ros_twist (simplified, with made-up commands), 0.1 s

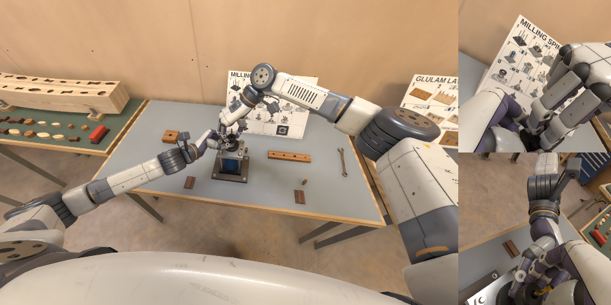R 530 53 214, -1 0 -100, -41 91 0, 22, tips 14 27 124, 24 64 125, 6 64 125, -10 43 56, -22 42 51. L 531 59 186, 20 -94 -29, -98 -21 0, 5, tips 16 -32 124, 16 -59 125, 7 -45 62, -10 -43 56, -22 -42 51. Camera 124 9 649, 61 8 -79, 13 -99 0

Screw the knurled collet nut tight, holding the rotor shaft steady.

right_twist: {linear: {x: -0.002, y: 0.006, z: -0.002}, angular: {x: -0.01, y: 0.00, z: -0.87}}
right_gripper: {position: 0.007}
right_thumb: {thumb_x: 0.008, thumb_y: 0.032, thumb_z: -0.021}
right_index: {index_x: 0.000, index_y: -0.019, index_z: -0.010}
right_middle: {middle_x: -0.008, middle_y: -0.019, middle_z: -0.010}
right_ring: {ring_x: 0.000, ring_y: 0.000, ring_z: 0.000}
right_little: {little_x: 0.000, little_y: 0.000, little_z: 0.000}
left_twist: {linear: {x: -0.002, y: 0.007, z: 0.000}, angular: {x: 0.00, y: 0.00, z: 0.00}}
left_gripper: {position: 0.000}
left_thumb: {thumb_x: 0.000, thumb_y: 0.000, thumb_z: 0.000}
left_index: {index_x: 0.000, index_y: 0.000, index_z: 0.000}
left_middle: {middle_x: 0.000, middle_y: 0.000, middle_z: 0.000}
left_ring: {ring_x: 0.000, ring_y: 0.000, ring_z: 0.000}
left_little: {little_x: 0.000, little_y: 0.000, little_z: 0.000}
